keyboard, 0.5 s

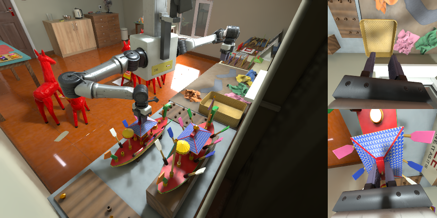R -95 593 652, 0 100 0, 81 0 -59, 15. L 451 382 1101, 0 100 1, 72 0 70, 34. Base. Camera 1552, 3 62 79, 100 -4 0

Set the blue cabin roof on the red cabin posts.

R> f5 w1 x15
